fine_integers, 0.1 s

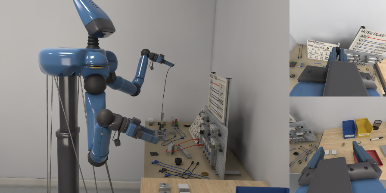R 378 -468 402, 92 13 -37, 14 -99 0, 94. L 532 655 647, 93 1 -38, 1 -100 0, 14. Base. Camera 342 -1674 785, -1 99 -17, 100 1 3
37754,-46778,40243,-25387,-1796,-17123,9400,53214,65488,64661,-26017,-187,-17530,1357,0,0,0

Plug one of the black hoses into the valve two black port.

37745,-46828,40225,-25388,-1794,-17126,9400,53199,65427,64685,-26018,-184,-17535,0,2,5,0
